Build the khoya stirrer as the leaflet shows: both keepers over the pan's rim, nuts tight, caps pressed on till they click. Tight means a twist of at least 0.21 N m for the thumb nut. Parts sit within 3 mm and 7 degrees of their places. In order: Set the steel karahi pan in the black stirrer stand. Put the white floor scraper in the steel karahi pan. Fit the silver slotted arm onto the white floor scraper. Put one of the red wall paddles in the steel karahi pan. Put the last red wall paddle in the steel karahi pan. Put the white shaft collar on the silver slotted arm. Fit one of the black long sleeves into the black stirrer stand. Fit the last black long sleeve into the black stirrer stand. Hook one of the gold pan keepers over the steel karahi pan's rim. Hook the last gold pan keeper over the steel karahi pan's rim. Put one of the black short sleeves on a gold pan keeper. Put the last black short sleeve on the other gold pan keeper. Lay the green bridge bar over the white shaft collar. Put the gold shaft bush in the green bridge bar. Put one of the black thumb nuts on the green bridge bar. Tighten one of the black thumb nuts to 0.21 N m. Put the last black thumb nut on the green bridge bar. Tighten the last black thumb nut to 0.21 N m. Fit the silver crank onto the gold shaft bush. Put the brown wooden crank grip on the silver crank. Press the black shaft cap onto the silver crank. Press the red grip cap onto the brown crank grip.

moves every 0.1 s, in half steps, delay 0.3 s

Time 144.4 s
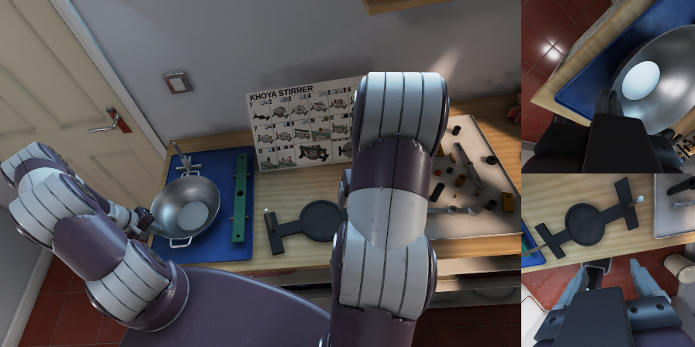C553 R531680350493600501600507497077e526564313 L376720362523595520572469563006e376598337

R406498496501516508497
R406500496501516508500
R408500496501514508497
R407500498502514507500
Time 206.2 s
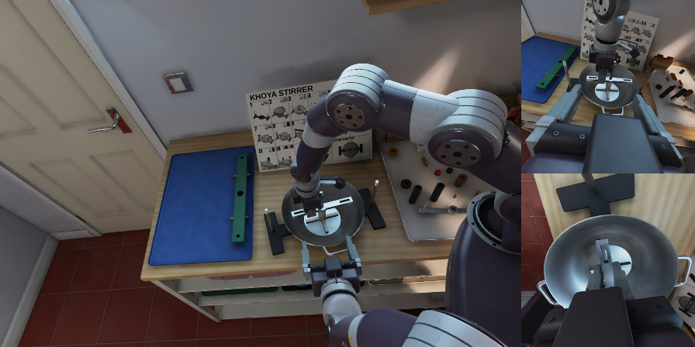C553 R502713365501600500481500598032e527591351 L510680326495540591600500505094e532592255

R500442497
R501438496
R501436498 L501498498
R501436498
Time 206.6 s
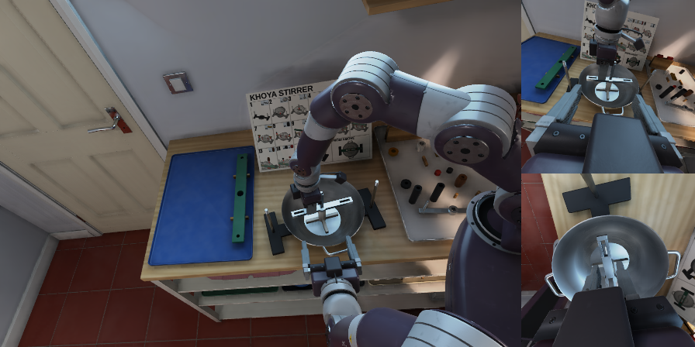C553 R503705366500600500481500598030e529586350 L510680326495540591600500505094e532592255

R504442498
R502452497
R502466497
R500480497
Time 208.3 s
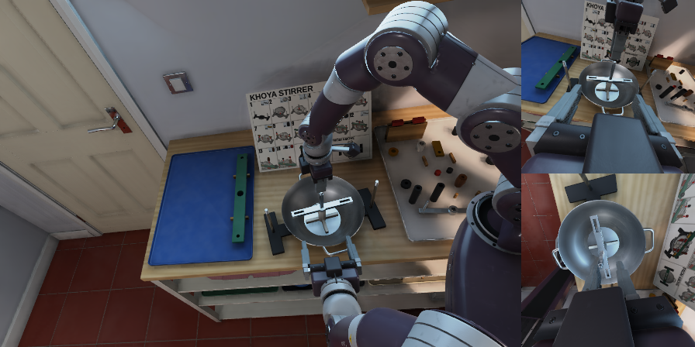C553 R512686372500600500482500598030e541569350 L510680326495540592600500505094e532592255

R575502547501504498500
R577500548501504498500
R577500548501504498500
R575502547501504498500
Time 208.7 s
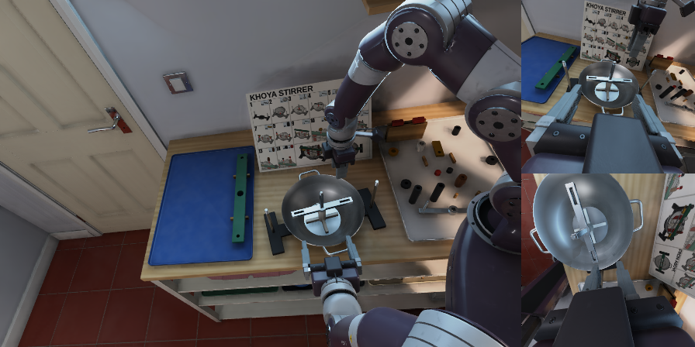C553 R528686383499600500485500599030e550567358 L510680326495540591600500505094e532592255

R574504549501504498500
R571506549501504498500
R568510552501504498500
R566516555501504498500
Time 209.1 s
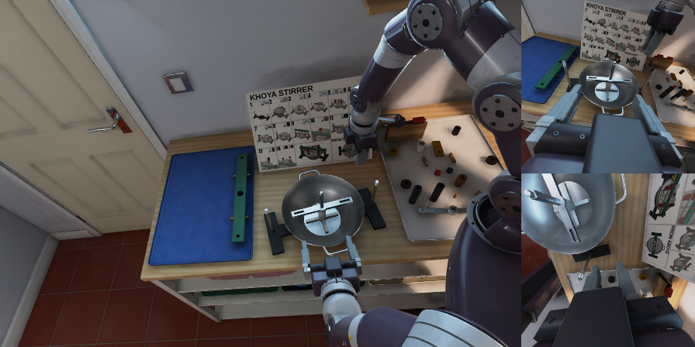C553 R544687394499600499488501599030e559567365 L510680326495540591600500505094e532592255

R563522556501504498500
R562524554503504500500
R563526556503506500500
R560528556501506498500
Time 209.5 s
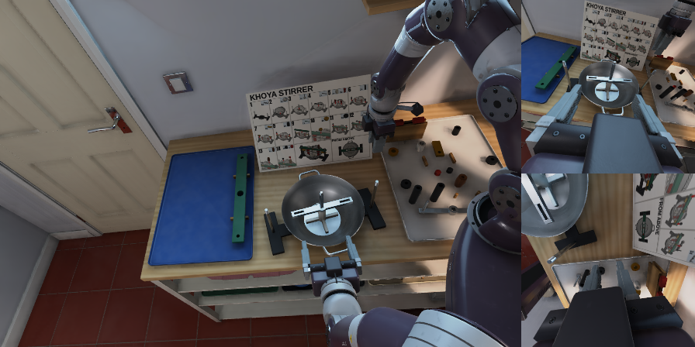C553 R558690405500600499491501600030e569571373 L510680326495540591600500505094e532592255

R558528556501504498500
R555528556501504498500
R552528557503504500500
R549524557503504500500
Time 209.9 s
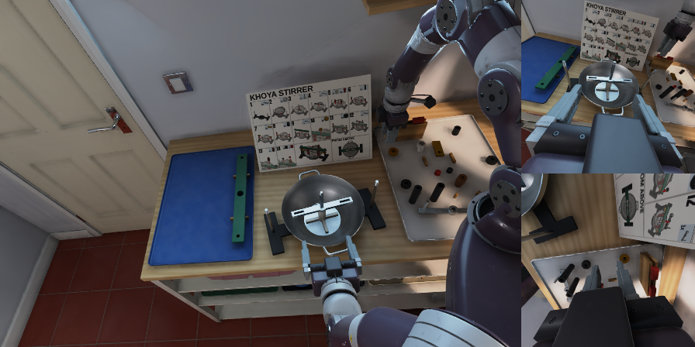C553 R570696418499600499495501600030e577578381 L510680326495540591600500505094e532592255

R542518557
R533514555
R523508554
R517504549
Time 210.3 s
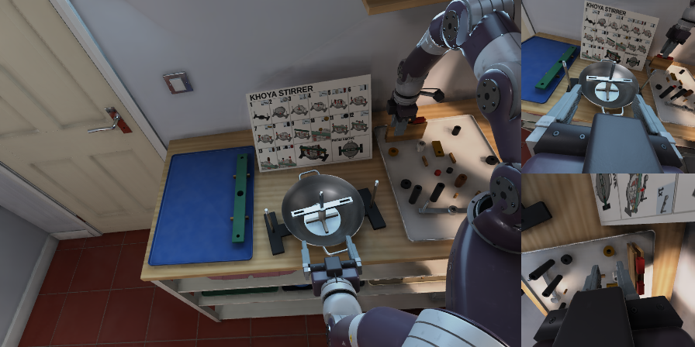C553 R581702430499600499498501600030e584588388 L510680326495540591600500505094e532592255

R515504542
R511504532
R507500521
R504498511
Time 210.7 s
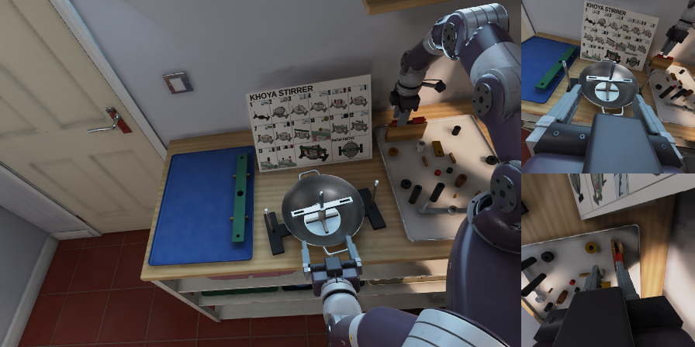C553 R586704441500600499498501600030e588597392 L510680326495540591600500505094e532592255

hold
hold
hold
hold
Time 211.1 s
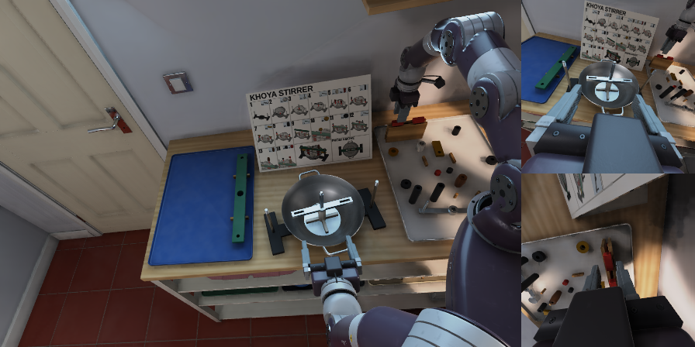C553 R587705446500600500498500600030e589601393 L510680326495540591600500505094e532592255

R500502497
R500506497
R500510497
R498516496
R498520499
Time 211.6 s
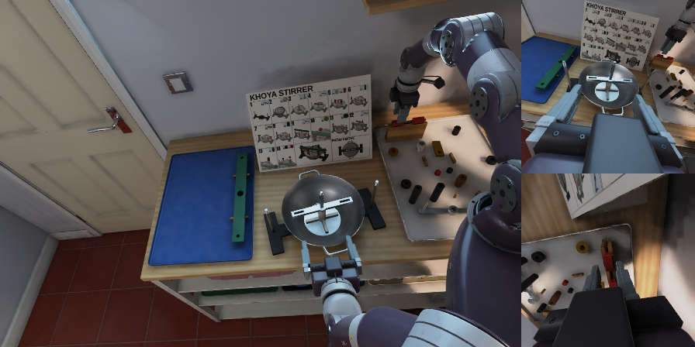C553 R587705446500600500498500600030e589602393 L510680326495540591600500505094e532592255

R500522500
R501520498
R500518497
R500512497
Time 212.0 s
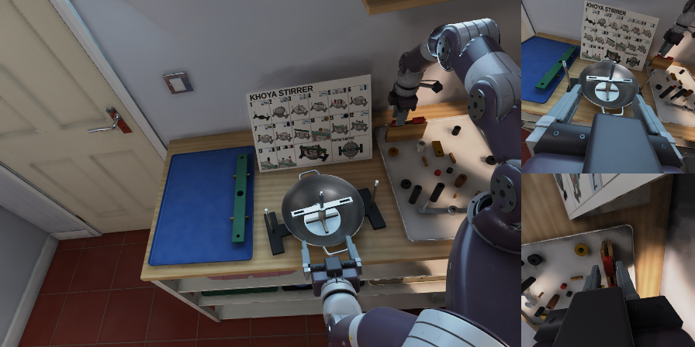C553 R587710446500600500498500600030e589605394 L510680326495540591600500505094e532592255

R500506497
R502502497
hold
hold
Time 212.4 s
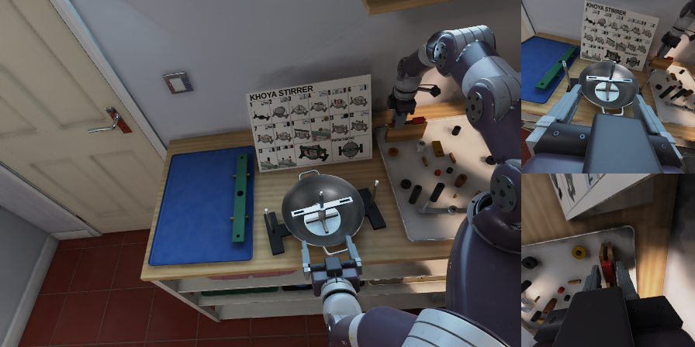C553 R586713446500600500498500600030e588609395 L510680326495540591600500505094e532592255

R500498497
hold
hold
hold
R500496497
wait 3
R500498497500500500470
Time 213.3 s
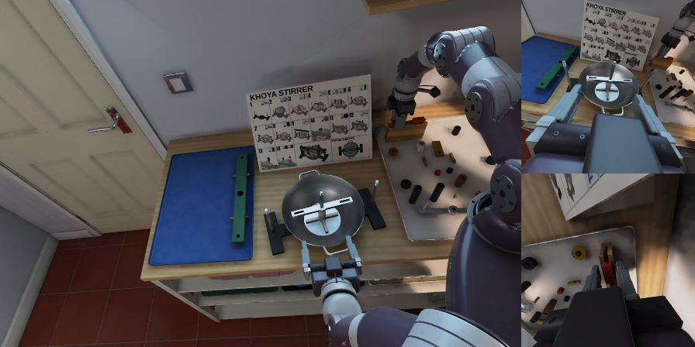C553 R586714446500600500498500600030e588609395 L510680326495540591600500505094e532592255

hold
hold
R502498497
hold
